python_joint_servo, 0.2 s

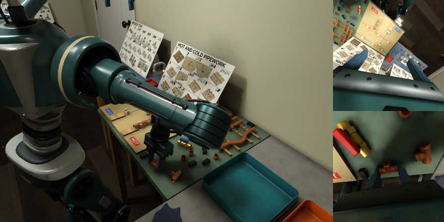R joints 10 83 -59 133 58 -65 69, 182 -315 16, -17 5 -98, -27 -96 0, 46. L joints 120 8 -76 70 -66 115 -108, 416 1 511, 0 0 -100, 0 100 0, 110. Torso joints 471. Base. Camera -301 -658 683, 70 43 -58, 53 -85 1
right.servo_j([0.171, 1.457, -1.035, 2.316, 1.015, -1.128, 1.200])
right.gripper.move(0.046)
left.servo_j([2.087, 0.132, -1.318, 1.228, -1.153, 2.013, -1.882])
left.gripper.move(0.110)
torso.move(0.471)
base.move(0.000, 0.000, 0.000)

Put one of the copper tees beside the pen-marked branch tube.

right.gripper.move(0.036)
